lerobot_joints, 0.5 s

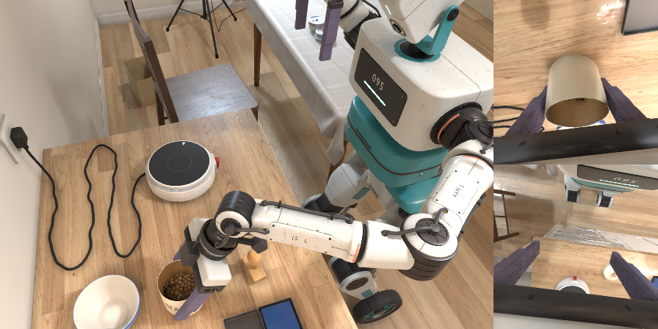R joints 139 23 -80 88 -41 115 -99, 293 -84 1237, 0 0 -100, 0 100 0, 128. L joints 95 37 -92 68 77 -67 34, 705 273 939, 50 0 -87, 0 100 0, 84. Torso joints 306. Camera 664 619 1689, -20 -63 -75, -96 30 0
{"right_j1.pos": 139.4, "right_j2.pos": 23.0, "right_j3.pos": -80.3, "right_j4.pos": 88.1, "right_j5.pos": -40.8, "right_j6.pos": 115.0, "right_j7.pos": -99.0, "right_grip.pos": 100, "left_j1.pos": 94.6, "left_j2.pos": 36.8, "left_j3.pos": -91.7, "left_j4.pos": 67.9, "left_j5.pos": 76.7, "left_j6.pos": -67.0, "left_j7.pos": 34.4, "left_grip.pos": 66, "t1.pos": 305.6}

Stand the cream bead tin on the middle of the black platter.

{"right_j1.pos": 139.5, "right_j2.pos": 22.9, "right_j3.pos": -80.3, "right_j4.pos": 87.8, "right_j5.pos": -40.8, "right_j6.pos": 115.2, "right_j7.pos": -99.1, "right_grip.pos": 100, "left_j1.pos": 100.0, "left_j2.pos": 32.2, "left_j3.pos": -92.2, "left_j4.pos": 69.6, "left_j5.pos": 78.2, "left_j6.pos": -72.4, "left_j7.pos": 39.8, "left_grip.pos": 57, "t1.pos": 304.0}
